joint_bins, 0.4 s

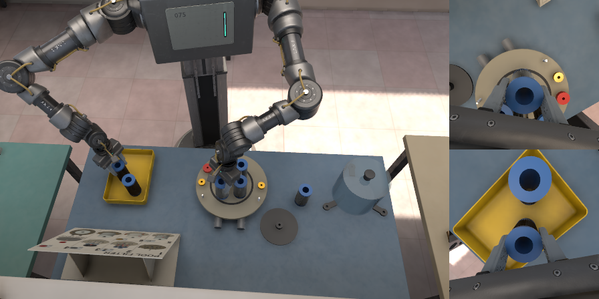R joints 74 67 -122 115 -35 -21 -104, 360 -395 97, 14 16 -98, 76 -65 0, 50. L joints 77 7 -97 83 -68 -16 -72, 528 1 176, 12 -17 -98, -83 -56 0, 51. Torso joints 884. Base. Camera 1050 -32 1319, -50 5 -86, 13 99 -2

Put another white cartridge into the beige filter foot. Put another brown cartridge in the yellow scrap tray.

128 128 128 128 128 128 128 93 125 130 127 139 127 121 136 95 128 128 128 128
